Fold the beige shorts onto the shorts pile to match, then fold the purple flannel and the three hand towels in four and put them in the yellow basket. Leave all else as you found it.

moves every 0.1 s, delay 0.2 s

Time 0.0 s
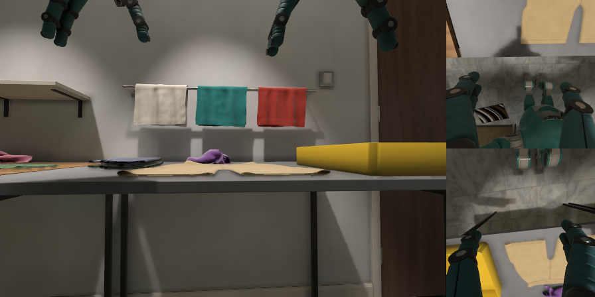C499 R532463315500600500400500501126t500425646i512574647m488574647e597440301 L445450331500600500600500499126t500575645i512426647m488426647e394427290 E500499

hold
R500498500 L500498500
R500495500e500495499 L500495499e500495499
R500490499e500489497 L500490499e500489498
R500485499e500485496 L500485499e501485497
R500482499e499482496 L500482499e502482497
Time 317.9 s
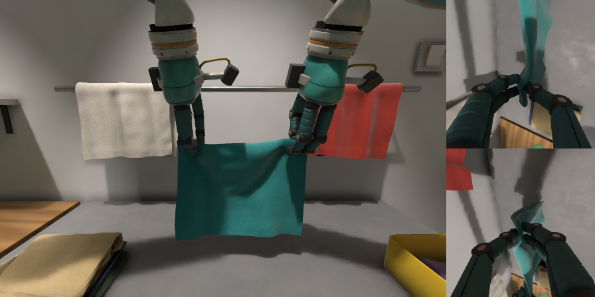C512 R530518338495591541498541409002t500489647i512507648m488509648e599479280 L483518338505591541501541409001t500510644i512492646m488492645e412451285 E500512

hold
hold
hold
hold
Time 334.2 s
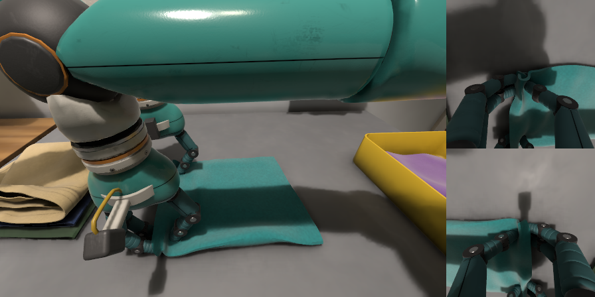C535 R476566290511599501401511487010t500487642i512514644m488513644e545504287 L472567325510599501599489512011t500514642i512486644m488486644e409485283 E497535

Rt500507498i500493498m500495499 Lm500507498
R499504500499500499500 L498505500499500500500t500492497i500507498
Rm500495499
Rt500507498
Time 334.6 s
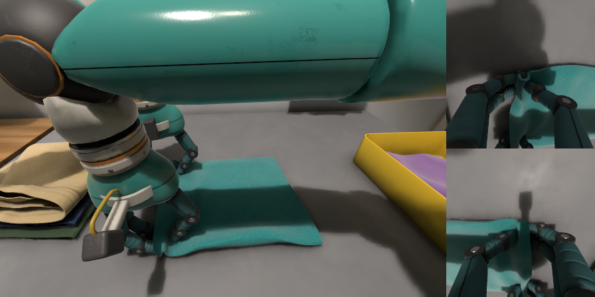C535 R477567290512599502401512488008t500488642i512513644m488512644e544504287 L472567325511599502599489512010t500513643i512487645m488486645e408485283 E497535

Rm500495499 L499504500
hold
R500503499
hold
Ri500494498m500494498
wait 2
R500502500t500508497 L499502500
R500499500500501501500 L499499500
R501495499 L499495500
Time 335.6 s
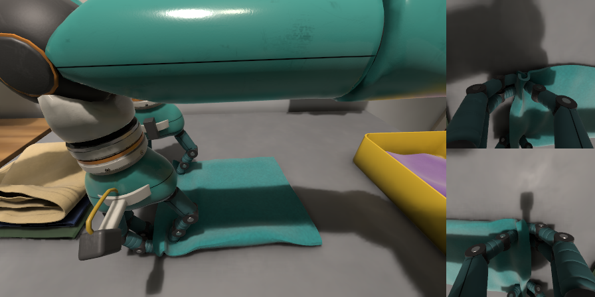C535 R476566290513599501402513487006t500488642i512512645m488511645e543503287 L472566325511599501599489512010t500513643i512487645m488486645e408485283 E497535

R502491499500500502500t500507498 L500491500500501501500m500507498
R502488500500500502500t500507498i500494498 L501487500
R502487500501501501500m500494498 L502486500t500492497
R502487499502501501500m500493498 L502487500500500500500
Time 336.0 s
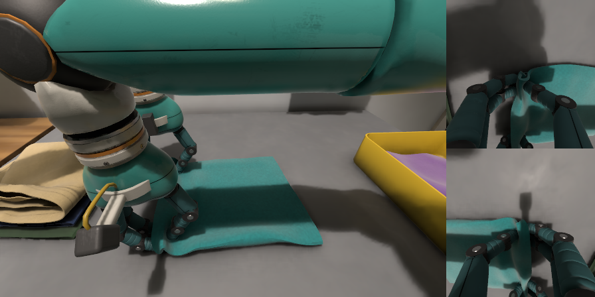C535 R477564290511599502401511488005t500490642i512511644m488511645e545503287 L472564325511599501599489512008t500512643i512488645m488487644e408483283 E497535

R503487499502500501500t500507497i500493498 L502487500i500507498
R504487499502500500500 L504487501501501499500
R505487500502501500500t500508497m500492497 L505487501
R505487500502501500500 L506488500501500499500m500507498
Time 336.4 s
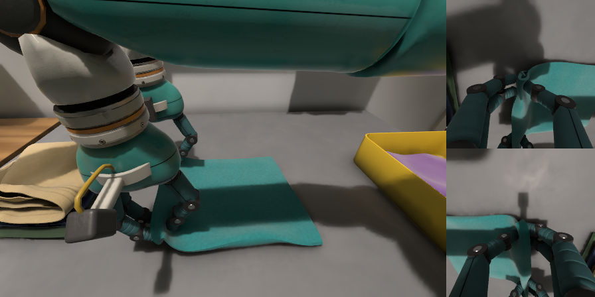C535 R478558290509600504401509489004t500490643i512511645m488511645e547500289 L473558325511599501599489511007t500512643i512487645m488488645e407480283 E497535

R506488500503500500500e505486505 L507488500501500499500
R506489500503500500500i500493498e505483506 L506489501501501499500t500491497
R506491500e505486505 L506491501501501499500
R505494499e504492503 L505495500
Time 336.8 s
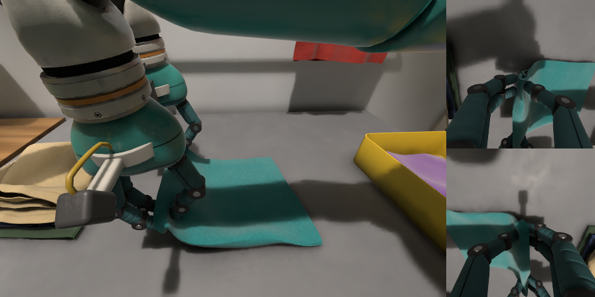C535 R480552290509599508401510490004t500490643i512511645m488511645e549496290 L476552325512599503599488510007t500512643i512488645m488488645e407477284 E497535

R503495499501500500500t500509496i500492497 L504496501i500508498m500507498
Rm500492497 L502497501t500491496i500508497
hold
R500500500 Lt500490496i500508497m500508497
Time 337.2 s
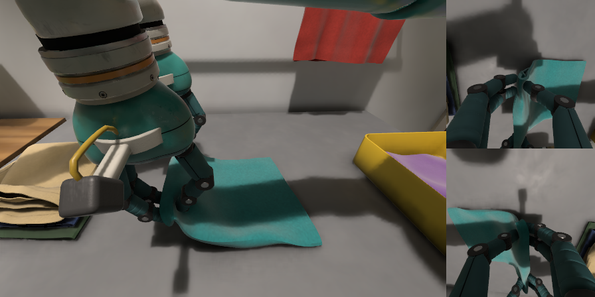C535 R482548290509599510401510491004t500490643i512510645m488511645e551492292 L478549325513599504599487509007t500512643i512487645m488488645e408476284 E497535

hold
hold
R502498500501500500500 L502498501501500499500
R504494500 L504494501i500509497
R505488501502501500500e505486505 L506489501502500499500
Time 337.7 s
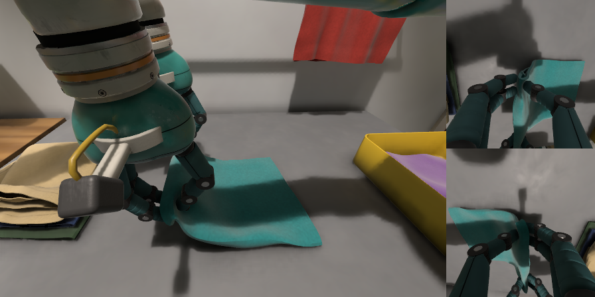C535 R482548290509599511401510491004t500490643i512510645m488511645e551492292 L478548326513599504599487509007t500512644i512488646m488488645e408475284 E497535

R507485501503501501500e506477507 L509485501503501498500
R508482502504501501500 L510482501503501497500
R510479502505501501500 L511479501503500497500
R510478502505500501500e509478504 L511478502503500497500
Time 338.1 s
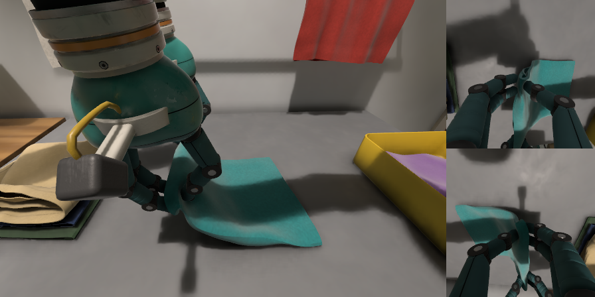C535 R484543291508599514401509492004t500490643i512510645m488511645e553486294 L481543326515599507598484508007t500512644i512488646m488488645e408473284 E497535

R510477502505500501500m500492497e508470504 L511478502503501497500
R509477502505501500500e508475502 L510478502503501498500
R509478502504501500500e507483501 L510478502503501498500
R509478502504501501500m500492497e508484501 L510478502503501497500
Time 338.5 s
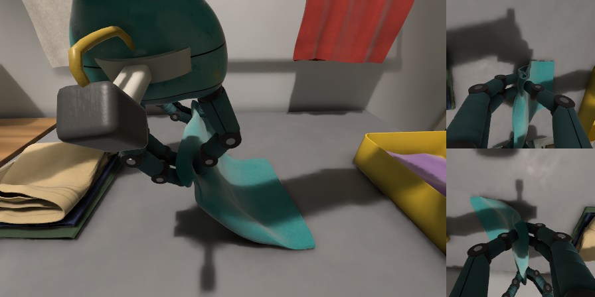C535 R489534292507597522401508493003t500490643i512510645m488511645e558476296 L486534327520597511598479507007t500512644i512488646m488489645e409469285 E497535

R509478502505501501500e509478501 L509479502503500497500
R508477502506500502500e508470499 L509477502504500497500
R508478501506500502500e509474498 L508477502504500497500
R508477501506500502500 L508478502503500497500
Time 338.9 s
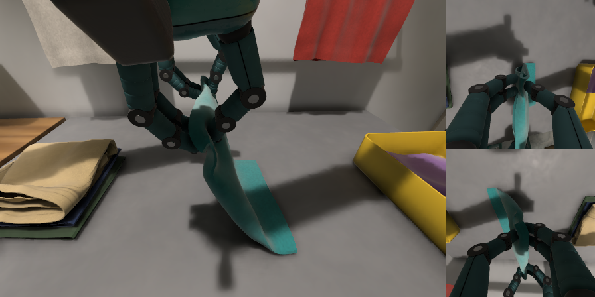C535 R493523293506596529400507495003t500490643i512510645m488510645e561467296 L490524328524596516597475505007t500513644i512489646m488489645e409465285 E497535

R507477502507500502500 L508478503503500496500
R508477502507500501500 L508477503504500496500
R508477502506500501500e509477496 L508477502504500497500t500489495
R507476502506500502500e510470493 L508476502504501497500
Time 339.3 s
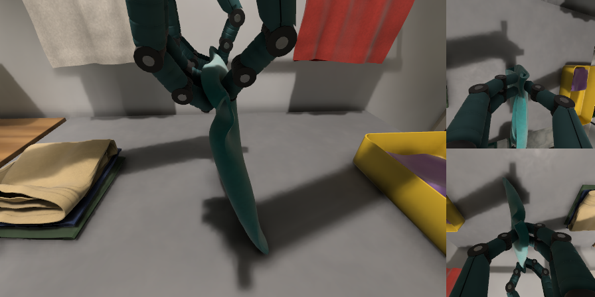C535 R496513294502592538400504496003t500490643i512510645m488510645e566458295 L494513329529593521595470503007t500513644i512489646m488489645e409461285 E497535

R507477502506500502500e510475493 L507477502503501497500
R506479501506500502500 L506479502503500497500
R505482501505500501500 L505483502503500498500
R504486501504500501500 L503486502502500498500
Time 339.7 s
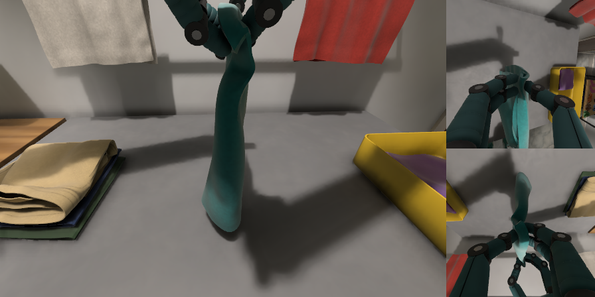C535 R500503295500588547400502496003t500490643i512509645m488510645e570448293 L497503330533591526594465500006t500513644i512489646m488490644e410456284 E497535

R502491500 L502491502501500499500
R501495500501500500500 L501496501
hold
hold
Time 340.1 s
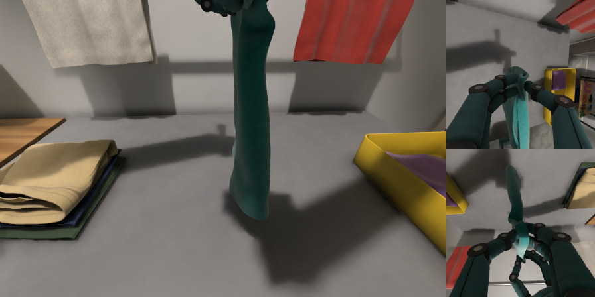C535 R501497295498585552400501496003t500490643i512509645m488510645e572444291 L499497331535589529593463500006t500513644i512489646m488490644e410454284 E497535

L500500501
hold
hold
hold
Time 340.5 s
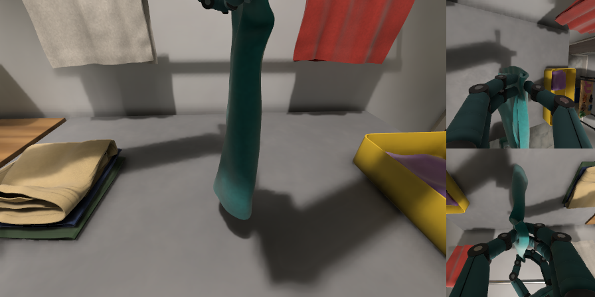C535 R501496295498585552400501496003t500490643i512509645m488510645e572444291 L499496331535589529593463499006t500513644i512489646m488490644e410454284 E497535

hold
E497500
E479500
E449500
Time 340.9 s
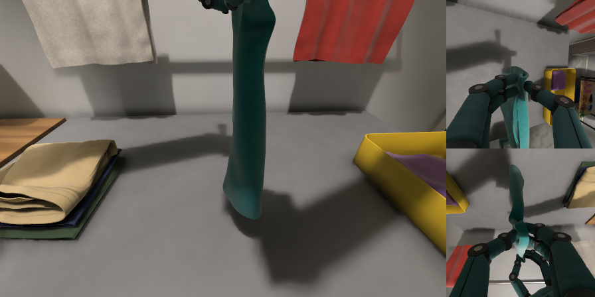C535 R501496295498585552400501496003t500490643i512509645m488510645e572444291 L499496331535589529593463499006t500513644i512489646m488490644e410454284 E497535

E416500
E391500
E381500
E389500
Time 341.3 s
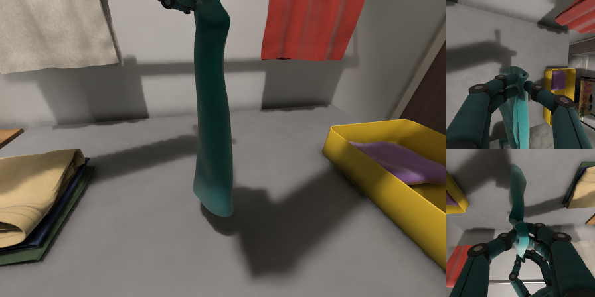C535 R490496295489585551402501478003t500490643i512509645m488510645e560444304 L481496329530589535592463516006t500513644i512489646m488490644e402454268 E487535

E413500
E448500
L500500500501500500500
hold
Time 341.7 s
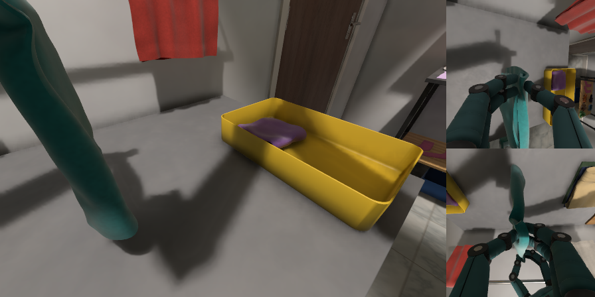C535 R461496285466585540424501435003t500490643i512509645m488510645e519444325 L438496311510589545574463557006t500513644i512489646m488490644e396454220 E459535

hold
hold
hold
hold
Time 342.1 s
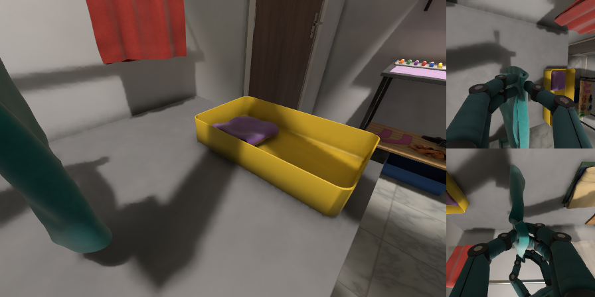C535 R457496281463585537430501429003t500490643i512509645m488510645e511444326 L431496306506589546569463563006t500513644i512489646m488490644e398454211 E454535

hold
hold
hold
hold
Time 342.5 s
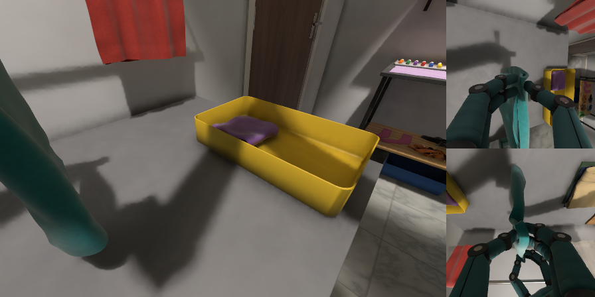C535 R457496281463585537430501429003t500490643i512509645m488510645e511444326 L431496306506589546568463563006t500513644i512489646m488490644e398454211 E454535

B499498500
B497494500
B496491500
B494487500
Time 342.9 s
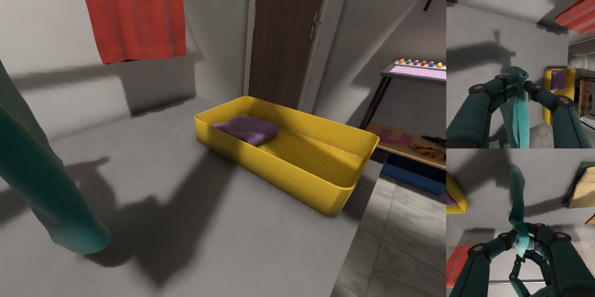C535 R457496281463585537430501429003t500490643i512509645m488510645e512444326 L431497306506589546568463563006t500513644i512489646m488490644e398454211 E454535

B493483500
B491480500
B490478500
B489475500
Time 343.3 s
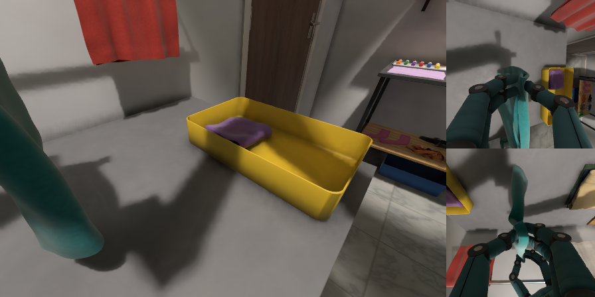C535 R457496281463585537430501429003t500490643i512509645m488510645e512444326 L431496306506589546568463563006t500513644i512489646m488490644e398454211 E454535

B487472500
B486469500
B485467500
B485466500
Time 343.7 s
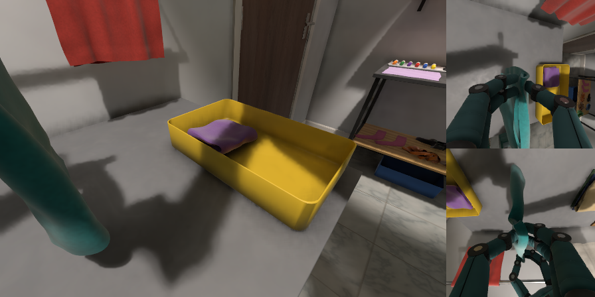C535 R457496281463585537430501429003t500490643i512509645m488510645e512444326 L431497306506589546568463563006t500513644i512489646m488490644e398454211 E454535

B484465500
B484463500
B483462500
B483462500
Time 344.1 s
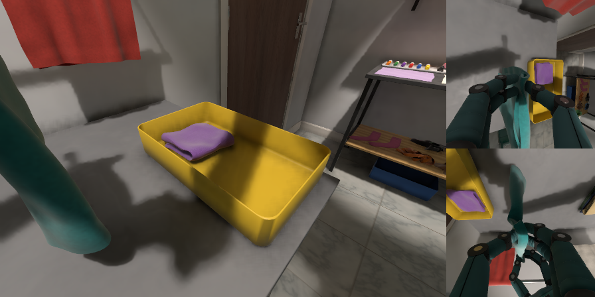C535 R457496281463585537430501429003t500490643i512509645m488510645e511444326 L431496306506589546568463563006t500513644i512489646m488490644e398454211 E454535

B483462500
B484463500
B484464500
B484464500
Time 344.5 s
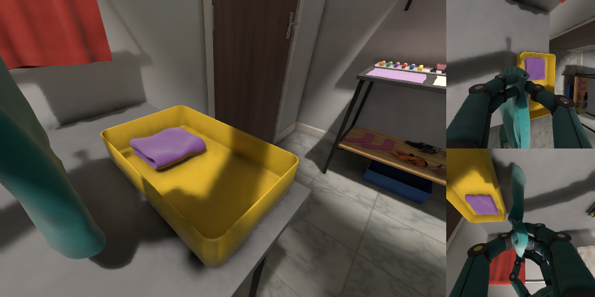C535 R457496281463585537430501429003t500490643i512509645m488510645e511444326 L431496306506589546569463563006t500513644i512489646m488490644e398454211 E454535

B484465500
B485467500
B486470500
B488472500
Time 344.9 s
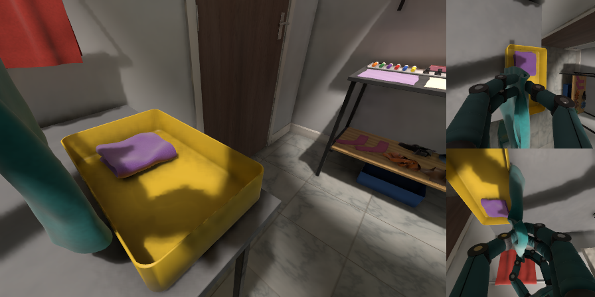C535 R457496281463585537430501429003t500490643i512509645m488510645e511444326 L431496306506589546569463563006t500513644i512489646m488490644e398454211 E454535

B489474500
B490477500
B491480500
B492483500
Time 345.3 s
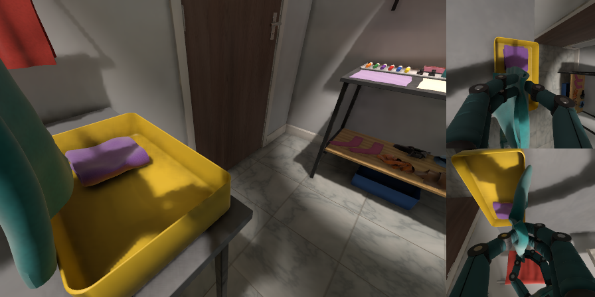C535 R457496281463585537430501429003t500490643i512509645m488510645e511444326 L431496306506589546569463563006t500513644i512489646m488490644e398454211 E454535

B494487501
B496491500
B497494500
hold
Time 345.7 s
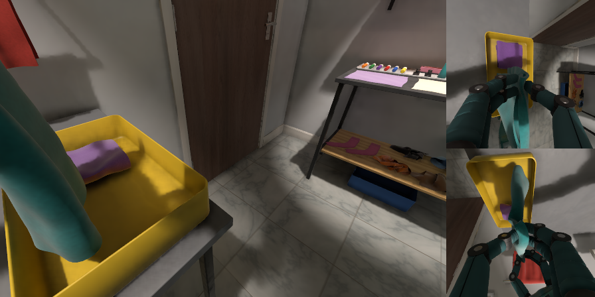C535 R457496281463585537430501429003t500490643i512509645m488510645e511444326 L431496306506589546569463563006t500513644i512489646m488490644e397454211 E454535

hold
hold
hold
hold
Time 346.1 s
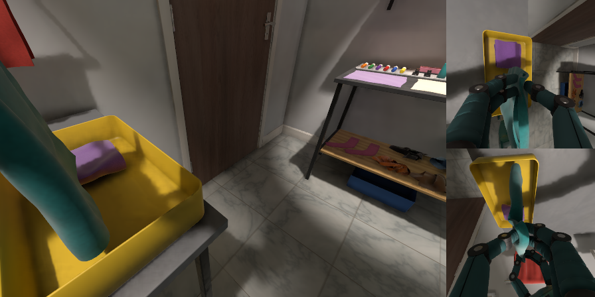C535 R457496281463585537430501429003t500490643i512509645m488510645e511444326 L431496306506589546569463563006t500513644i512489646m488490644e398454211 E454535

hold
hold
hold
R500500500
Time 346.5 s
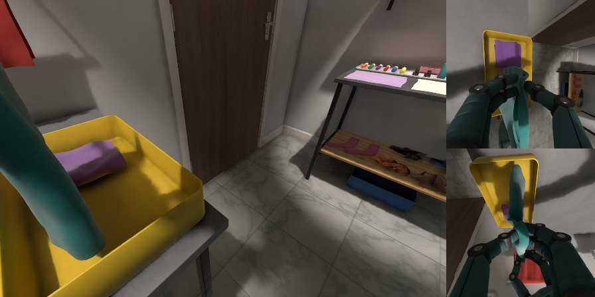C535 R457496281463585537430501429003t500490643i512509645m488510645e511444326 L431496306506589546569463563006t500513644i512489646m488490644e398454211 E454535

hold
hold
L500500500 E504501
E524504
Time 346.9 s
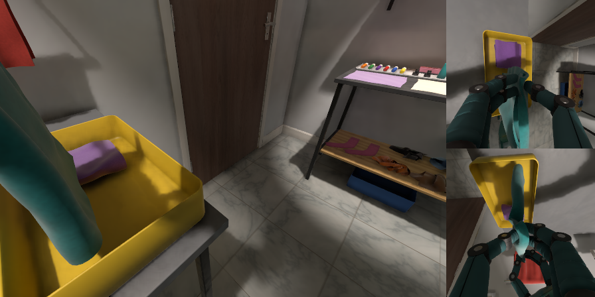C535 R456496281463585537430501429003t500490643i512509645m488510645e511444326 L431496306506589546568463563006t500513644i512489646m488490644e398454211 E454535

E555510
E587516
E607520
E610520
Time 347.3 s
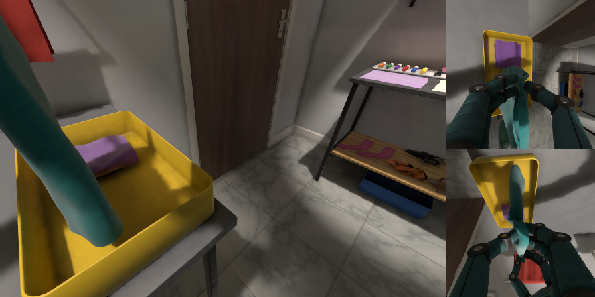C536 R461496285467585541424501436003t500490643i512509645m488510645e520443325 L438496311511589545574463556006t500513644i512489646m488490644e396454220 E459536

E594517
E563512
hold
hold
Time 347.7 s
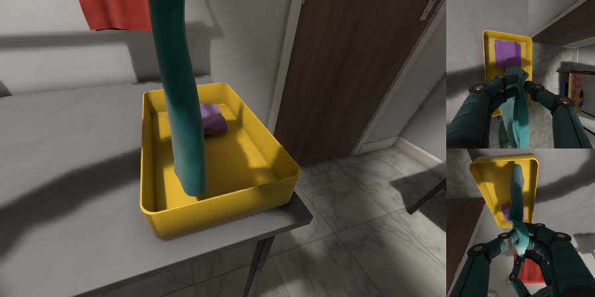C541 R488495296488585551403501476003t500490643i512509645m488510645e559442305 L479495330529589536591463518006t500513644i512489646m488490644e401452266 E486541

hold
hold
hold
hold
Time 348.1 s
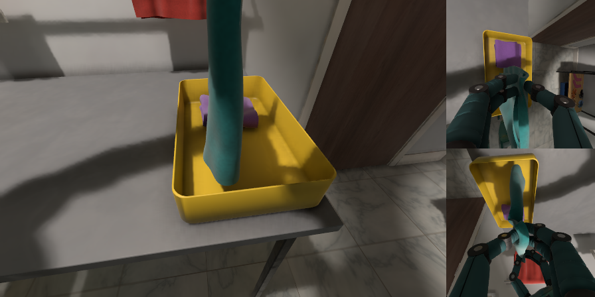C542 R496494296494585552401501487003t500490643i512509645m488510645e567441298 L490494331533589532592463507006t500513644i512489646m488490644e406452277 E492542

hold
hold
hold
hold
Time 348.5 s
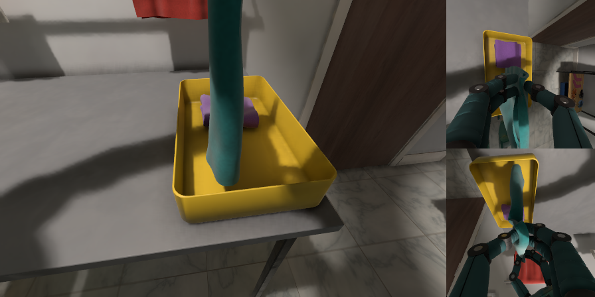C542 R496494296494585552401501487003t500490643i512509645m488510645e567441298 L491494331533589532593463507006t500513644i512489646m488490644e406452277 E492542

hold
hold
hold
hold
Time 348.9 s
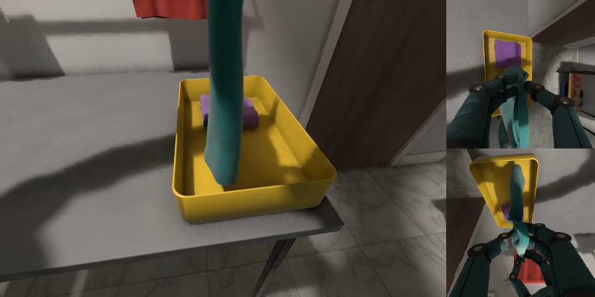C542 R496494296494585552401501487003t500490643i512509645m488510645e567441298 L491494331533589532593463507006t500513644i512489646m488490644e406452277 E492542

hold
hold
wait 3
R498503500499500499500 L498503500499500501500
R495506499498500499500 L496506499498500502500
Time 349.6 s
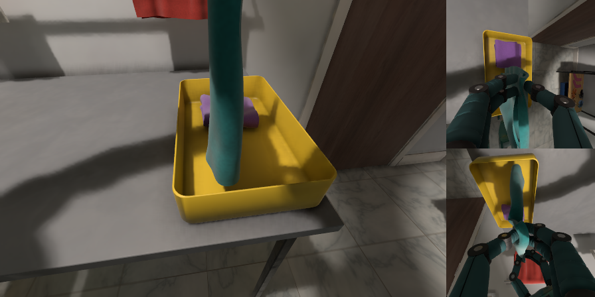C542 R496494296494585552401501487003t500490643i512509645m488510645e567441298 L491494331533589532593463507006t500513644i512489646m488490644e406452277 E492542

R493510499496500499500 L494510499498500503500
R492514500495500499500 L493514499497500505500
R493517500495501498500 L494518499495500506500
R494519500494501498500 L495520499495500506500
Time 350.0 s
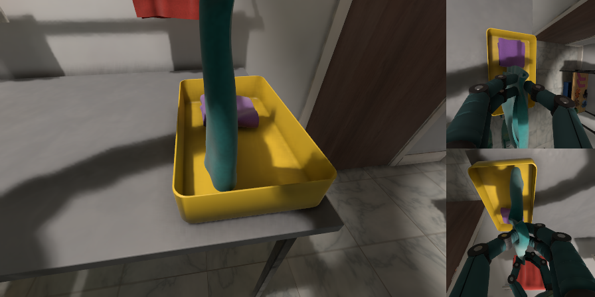C542 R493498296495588548401502487003t500490643i512509645m488510645e565443299 L489498331530591530594466508006t500513644i512489646m488490644e406452277 E492542

R496521500492500497500 L497521499495500507500
R499522500492500497500 L500522500495500507500
R502520501492501497500 L504520501495500506500
R505517502492501497500 L506518502495500505500
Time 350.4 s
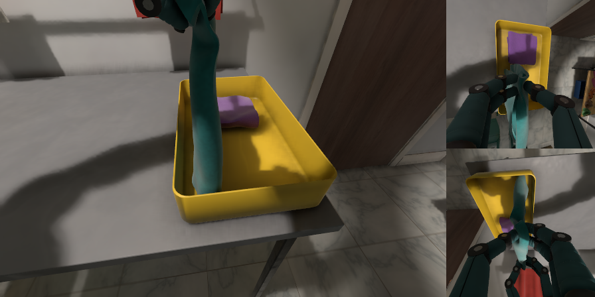C542 R491507296499592539401504488003t500490643i512509645m488510645e562449300 L486507330520595522597477510006t500513644i512489646m488489645e409454279 E492542

R512513502493500498500 L513512503496500504500
R519509503495500499500 L519509503497500503500
R522508503496500499500 L522508503498500502500
R521509503496500499500 L521509503498500501500
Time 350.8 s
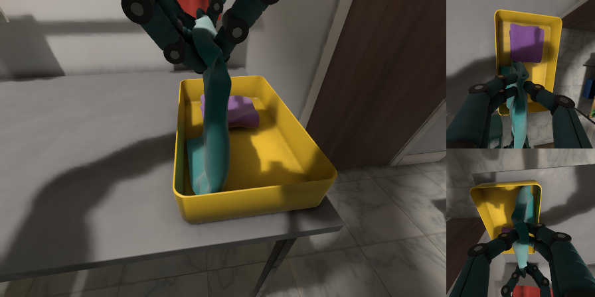C542 R495514297503596528401507488003t500490643i512510645m488510645e564454301 L491514331514598516598484512006t500512644i512488646m488489645e418457282 E492542

R519510503496500499500 L520510503
R518511503496501498500 L518511503499500500500
R518513503496501498500 L517512502498500500500
R518514503496500499500 L517514502
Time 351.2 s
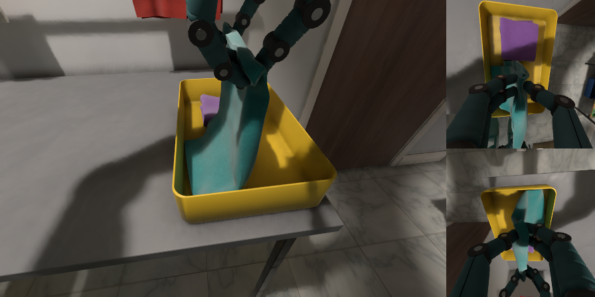C542 R504518298505597522401507488003t500490643i512510645m488510645e574457300 L500518332512598513598486512006t500512644i512488646m488489645e428459285 E492542

R517514503497500499500 L517515502498500499500
R517514502497500498500 L517514503498500499500
R516515502497500498500 L516514503498500500500
R515515502497500499500 L516515502498500500500
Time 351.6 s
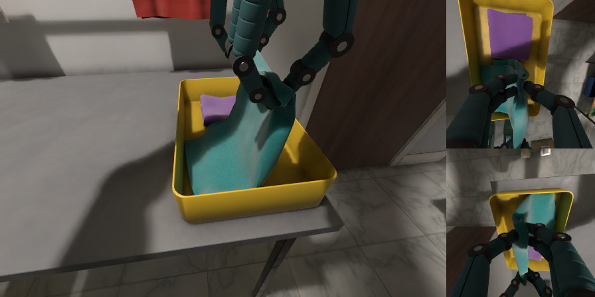C542 R512524299507598517401509488003t500490643i512510645m488510645e581461298 L507524333513599509598486512006t500512644i512488646m488489645e436463286 E492542

R514516502497500499500 L515516502498500499500
R513517502497501499500 L513517502498500499500
R512518502498501498500 L511518502498500500500
R511518501498500497500 L511518502498500500500
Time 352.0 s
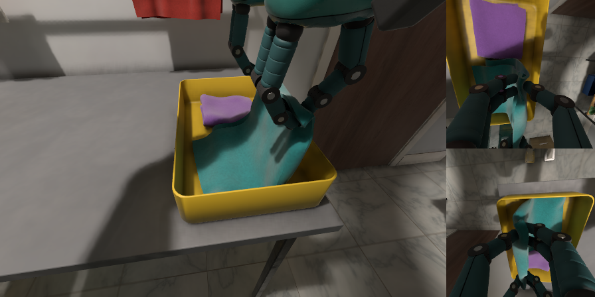C542 R519531300509599512401510487002t500490643i512510645m488510645e587464296 L514531334514599506598486513006t500512644i512488646m488489645e446467286 E492542

R509517501e503505499 L509517502
R507515501499500499500 L507516501499500500500
R504511501499500499500 L505512501
R503507501499500499500 L504507501
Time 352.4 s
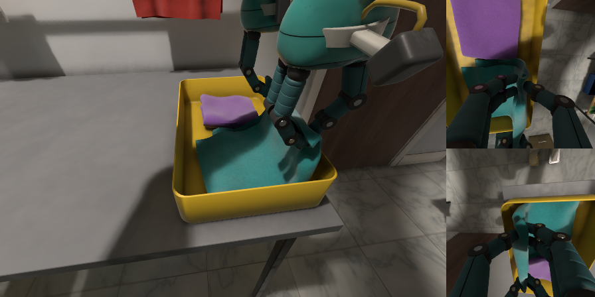C542 R523539300512599510402513488002t500490643i512510645m488509645e590467295 L518539335514599503598486513006t500512644i512488646m488489645e453472285 E492542

R502504500 L502503500
hold
L499500500499500500500
hold
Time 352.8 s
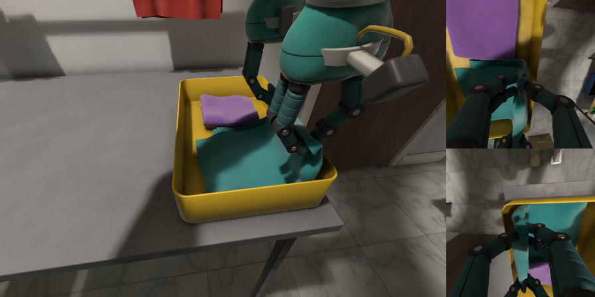C542 R525542301513599509402514487002t500490643i512510645m488509645e590469295 L520542335514599503598486513006t500512644i512488646m488489645e456474284 E492542

hold
R498496499501500500500 L499496500501500500500
R496492499 L497492499
R494488500502500501500 L494487499502500500500
